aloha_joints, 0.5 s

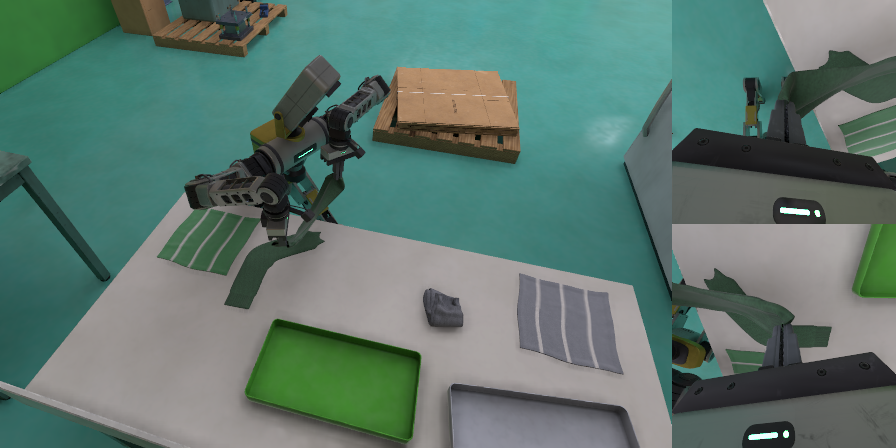R joints 141 55 -115 76 -64 115 -21, 416 -375 992, -3 4 -100, 67 -74 -5, 2. L joints 138 4 -96 79 -42 94 -118, 336 -62 993, -1 -5 -100, -24 -97 5, 2. Torso joints 182. Base. Camera 1005 -778 1822, -46 49 -74, 73 68 0
[2.400, 0.062, -1.683, 1.378, -0.726, 1.636, -2.067, 0.02, 2.465, 0.958, -2.010, 1.331, -1.108, 2.009, -0.364, 0.02, 0.182, 0.000, 0.000, 0.000]

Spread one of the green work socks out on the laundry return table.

[2.400, 0.064, -1.682, 1.380, -0.726, 1.635, -2.068, 0.00, 2.465, 0.957, -2.010, 1.332, -1.108, 2.010, -0.361, 0.00, 0.182, 0.034, -0.006, -0.311]
